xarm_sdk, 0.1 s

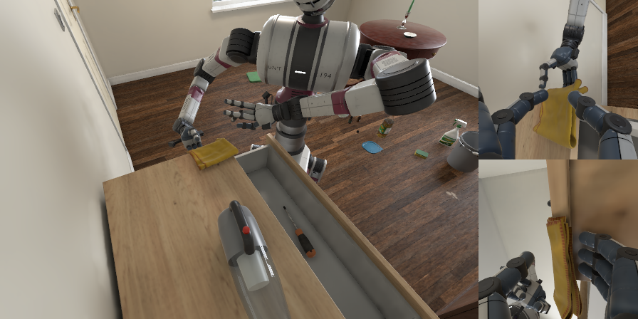R 358 -318 170, 67 69 26, 18 19 -96, 57, tips 0 -41 145, 23 35 147, 0 34 147, -23 34 147. L 272 -185 262, 8 -90 -42, -41 36 -84, 25, tips 0 22 145, 23 -101 131, 0 -20 147, -23 -101 131. Camera 962 45 826, -65 -21 -73, -31 95 0
right.set_servo_cartesian([358.2, -317.7, 170.4, -74.7, -0.1, -44.1])
right.set_gripper_position(383)
right.move_thumb(0.0, -40.9, 144.9)
right.move_index(23.0, 34.5, 146.8)
right.move_middle(0.0, 33.6, 146.8)
right.move_ring(-23.0, 33.9, 146.6)
left.set_servo_cartesian([271.9, -185.5, 262.3, -116.6, -19.9, -165.4])
left.set_gripper_position(166)
left.move_thumb(0.0, 21.8, 145.0)
left.move_index(23.0, -100.6, 131.0)
left.move_middle(0.0, -20.5, 146.5)
left.move_ring(-23.0, -100.6, 131.0)

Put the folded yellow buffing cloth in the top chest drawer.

right.set_servo_cartesian([357.5, -319.0, 174.6, -72.9, 0.2, -44.2])
right.set_gripper_position(321)
right.move_thumb(0.0, -35.9, 144.9)
right.move_index(23.0, 29.5, 146.8)
right.move_middle(0.0, 28.6, 146.8)
right.move_ring(-23.0, 28.9, 146.6)
left.set_servo_cartesian([271.6, -185.4, 262.6, -116.6, -19.9, -165.4])
left.move_thumb(0.0, 21.5, 144.9)
left.move_index(23.0, -103.6, 128.0)
left.move_middle(0.0, -20.7, 145.9)
left.move_ring(-23.0, -103.3, 128.4)
